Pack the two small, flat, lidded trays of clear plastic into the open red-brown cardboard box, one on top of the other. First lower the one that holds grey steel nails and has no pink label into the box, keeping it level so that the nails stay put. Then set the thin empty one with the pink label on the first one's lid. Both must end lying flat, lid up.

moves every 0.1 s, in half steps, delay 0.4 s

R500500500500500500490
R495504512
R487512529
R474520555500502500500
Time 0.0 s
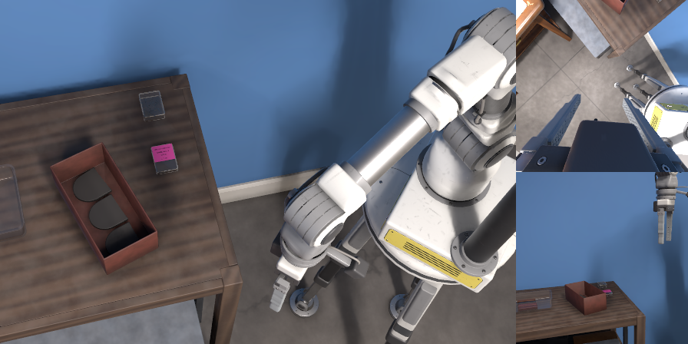C562 R539784351500600500550500587080e601698405

R463530578500506500500
R455536592501510501500
R453538598501512501500
R453536601501514501500
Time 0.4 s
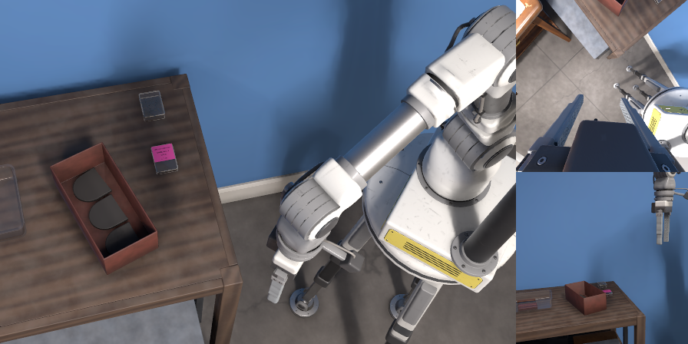C562 R537787357500600500550500586070e601698407

R453538601503516503500
R453538601503518503500
R451538599504518501500
R451538599504518501500
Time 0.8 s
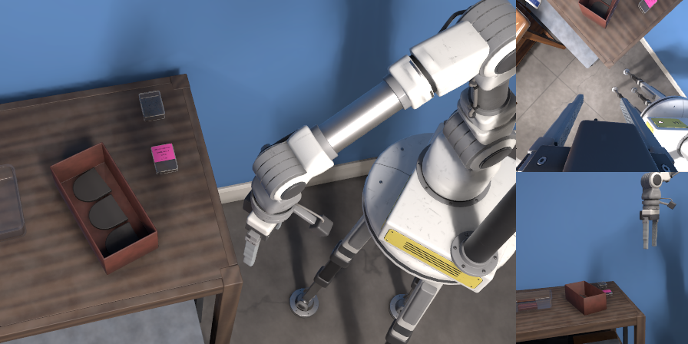C562 R528793374499600500556500583070e599698410

R451538599503516503500
R453538601503516503500
R453538601503518503500
R453538601503518503500
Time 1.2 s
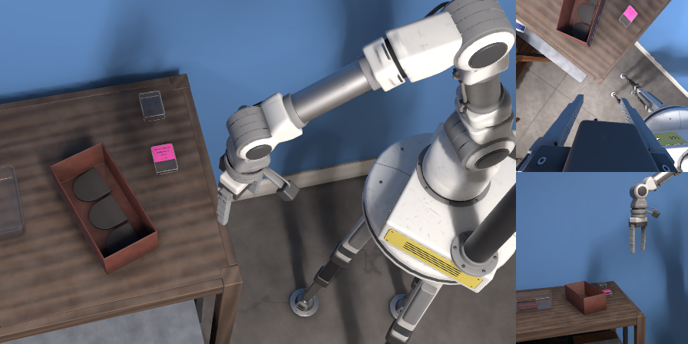C562 R517802397499600503567499574070e592700414

R451538599503518503500
R453538601503518503500
R451538599503518503500
R453536598501516501500
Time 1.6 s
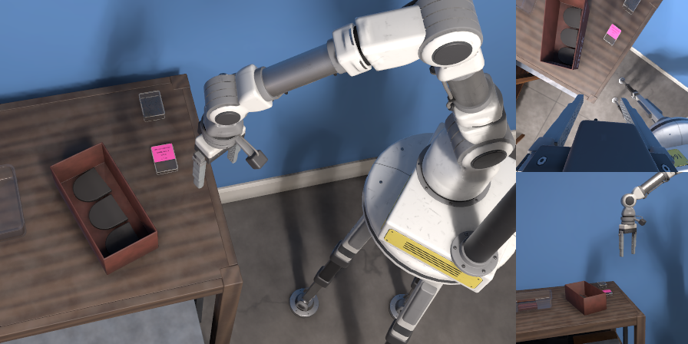C562 R507810418498600505576499565070e583704418

R454538599501516501500
R453540601503518503500
R453538598503518503500
R453536598503518503500
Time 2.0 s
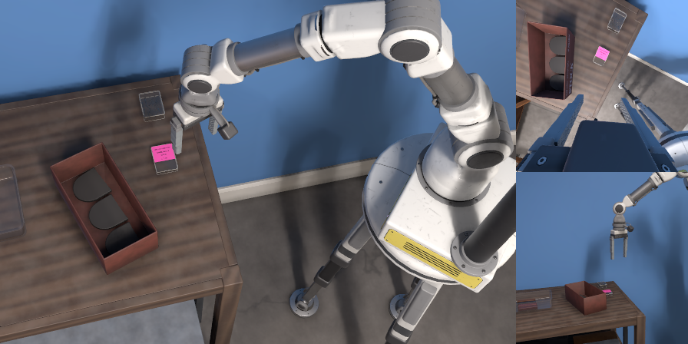C562 R497818439498600506584498555070e571711424

R453538601503516503500
R453538601503516503500
R453540598503518503500
R457550591503518503500
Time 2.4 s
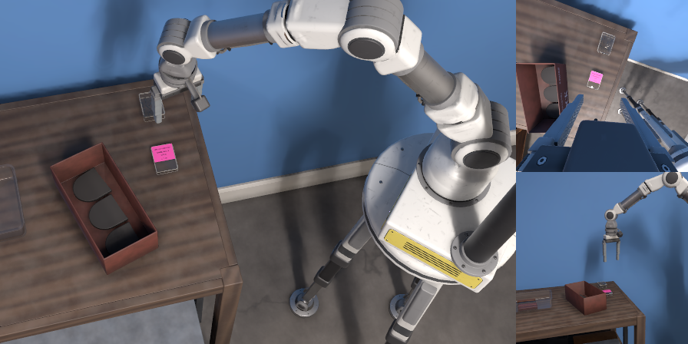C562 R487826459498600508590498544070e561722432

R461568581503514503500
R472586556502510504500
R484602532502508504500
R493596510503506503500
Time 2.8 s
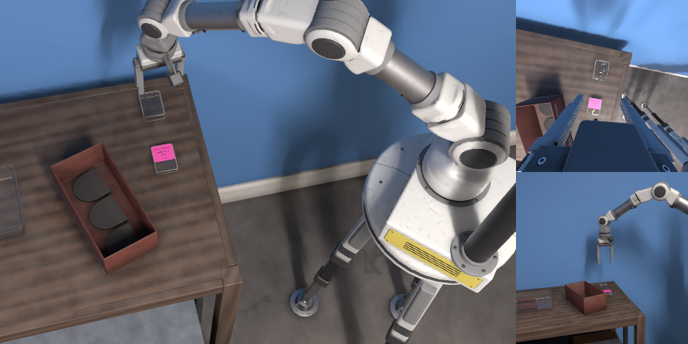C562 R478835480498599510595499532070e551737442

R497574503
R499540501
R500518500
hold
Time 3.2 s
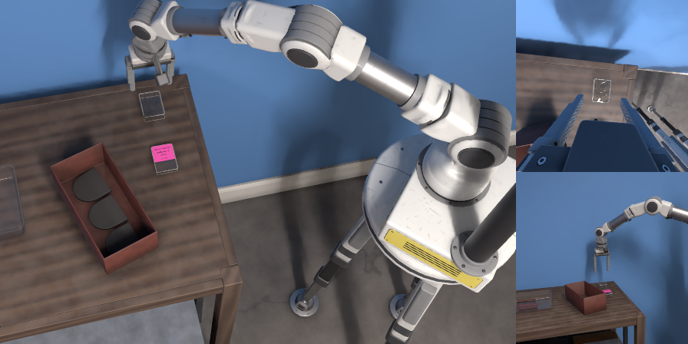C562 R474854488498599511597499526070e545753448

hold
R501502499
R501514499
R501530499
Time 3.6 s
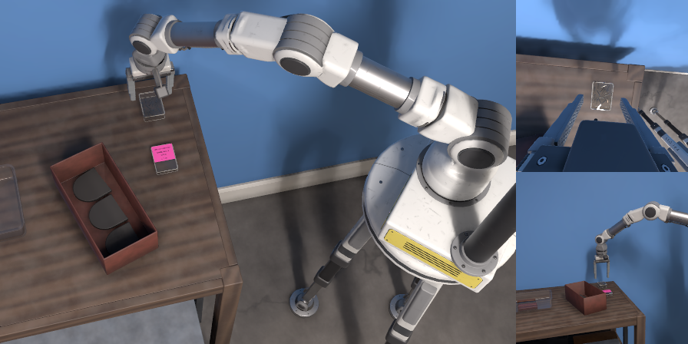C562 R474859488497599512597500526070e544757448

R501546499
R501552499
R501544499
R501530499
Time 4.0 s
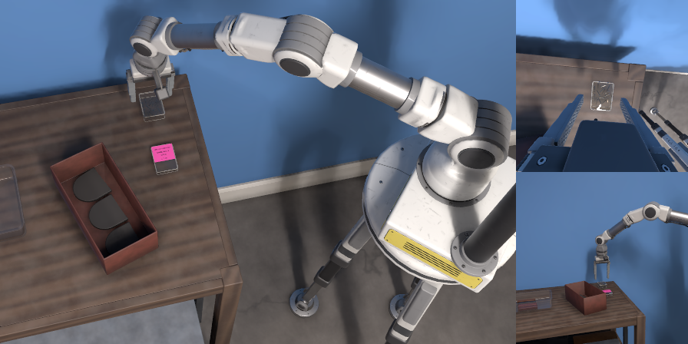C562 R474862488497599512597500526070e543758448

R500514500
hold
hold
R500500500500500500473
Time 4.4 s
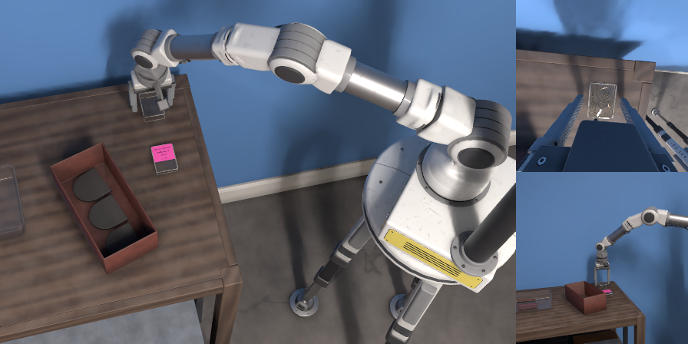C562 R474871487497599512597500526070e542764448

hold
hold
hold
hold
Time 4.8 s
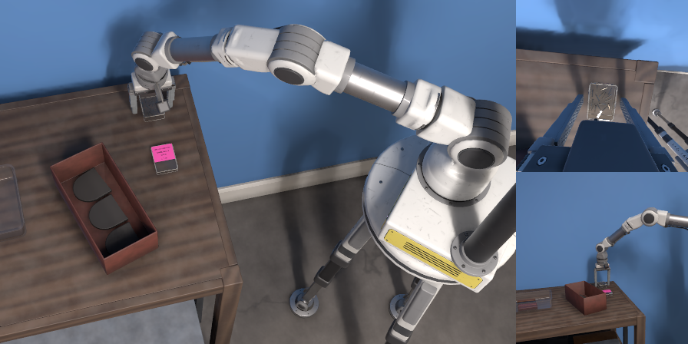C562 R474872487497599512597500526069e542764448

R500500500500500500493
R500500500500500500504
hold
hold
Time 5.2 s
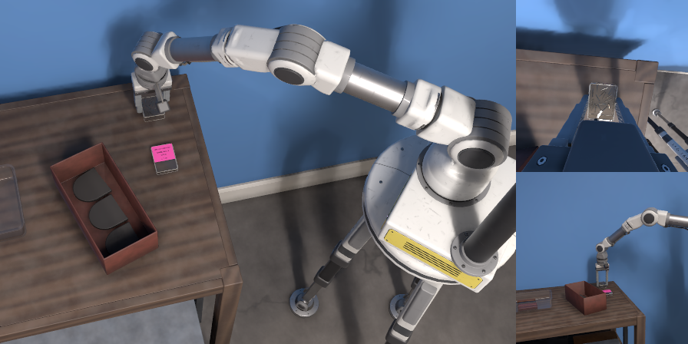C562 R474872487497599512597500526049e542764448

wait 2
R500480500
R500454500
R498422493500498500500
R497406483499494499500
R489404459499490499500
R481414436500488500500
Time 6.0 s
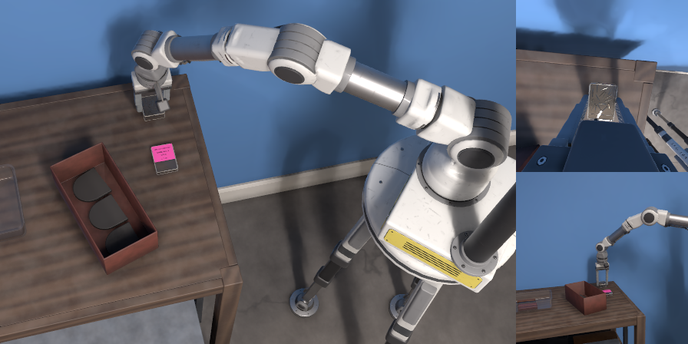C562 R474867487497599512597500526049e543761448

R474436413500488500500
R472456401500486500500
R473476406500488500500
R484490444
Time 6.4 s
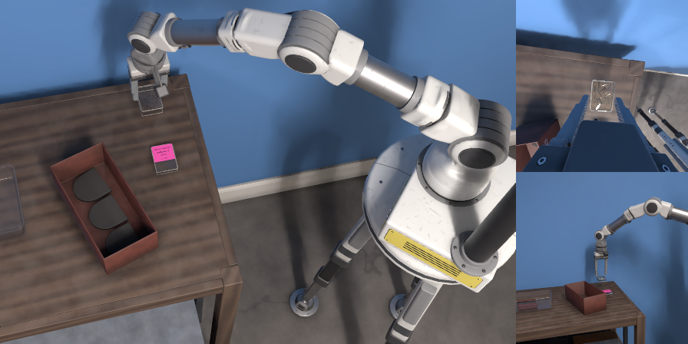C562 R472849480496599512595500532046e546748443

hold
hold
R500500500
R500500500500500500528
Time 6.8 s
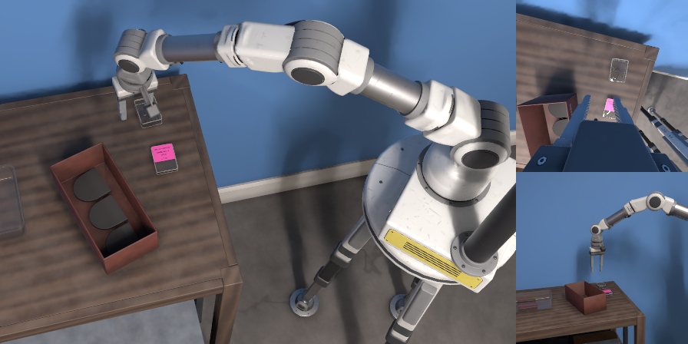C562 R467842462495599511592500539043e546745434

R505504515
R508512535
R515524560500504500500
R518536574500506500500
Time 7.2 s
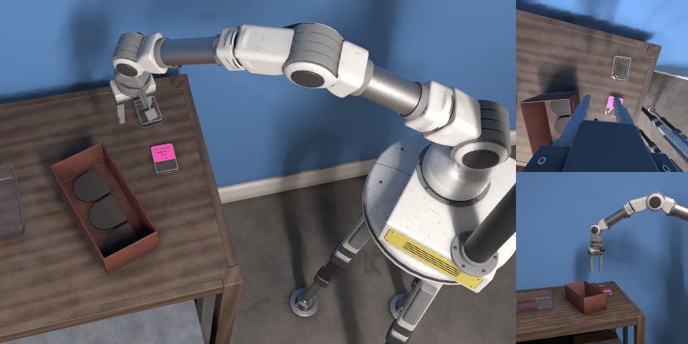C562 R467842462495599511592500539045e545745434

R520550579500506500500
R518558569500504500500
R513556545
R505544521500502500500
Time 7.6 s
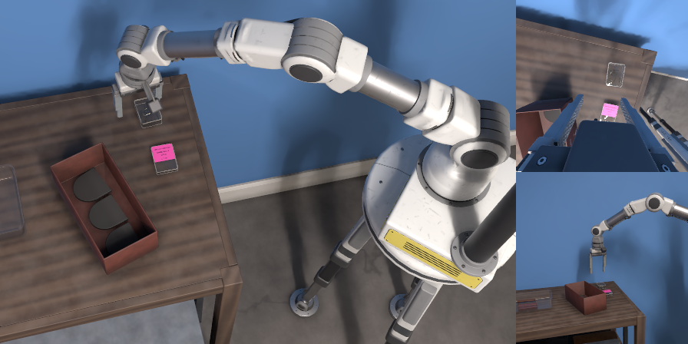C562 R469846471495599512593500537071e545746437

R500524506
hold
R500500500
hold
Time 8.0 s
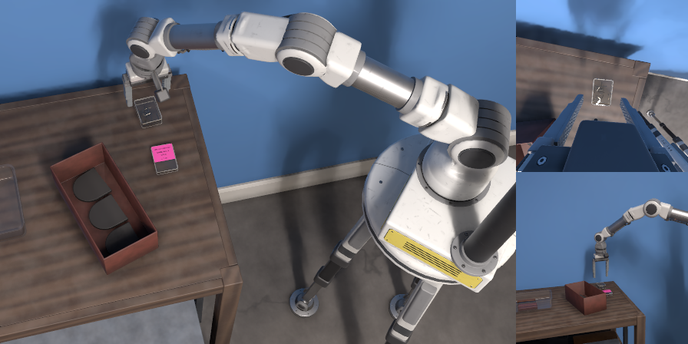C562 R472858483496599511594500535071e544754446

R500502500
R500516500
R500532500
R500548500
R499554499
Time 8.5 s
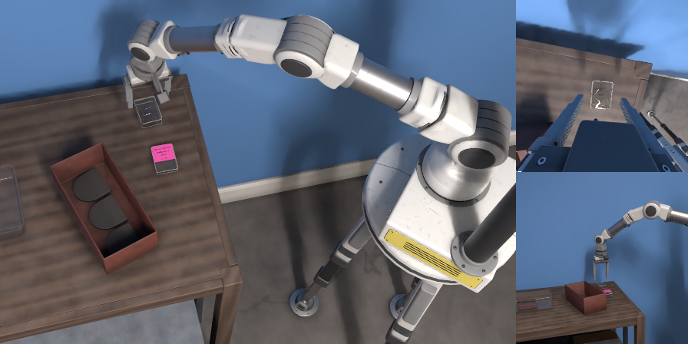C562 R472859483496599511594500534071e544755446

R500546500
R500532500
R500514500
hold
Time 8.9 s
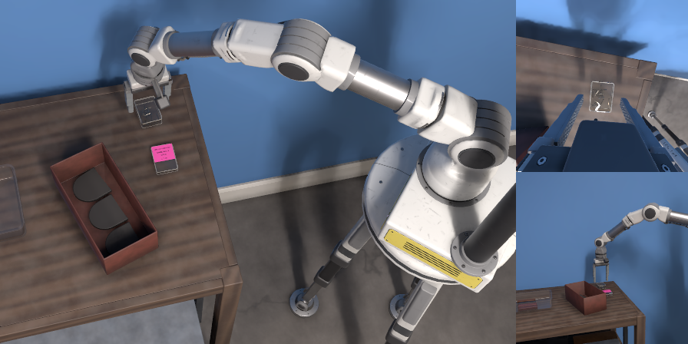C562 R472865483496599512594500534071e543759446

hold
R500500500500500500473
hold
hold
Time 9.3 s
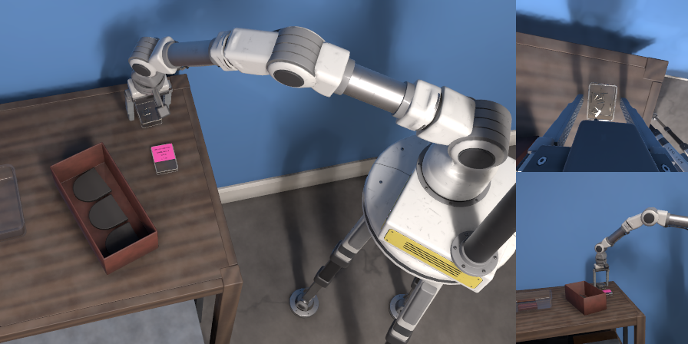C562 R472872483496599512594500534071e542764447

hold
hold
hold
R500500500500500500493
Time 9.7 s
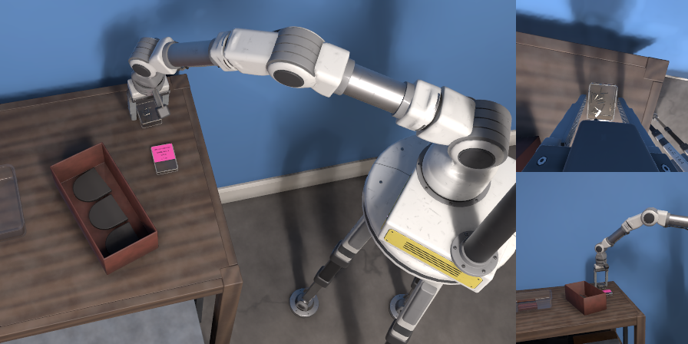C562 R472872483496599512594500534049e542764447

R500500500500500500504
hold
hold
hold
hold
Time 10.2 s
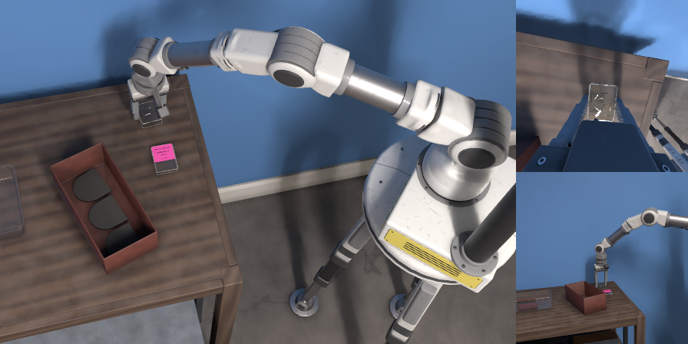C562 R472872483496599512594500534049e542764447

R500480500
R499458499
R497428494
R497410486500496500500
R490402466500494500500
R485412443499492499500
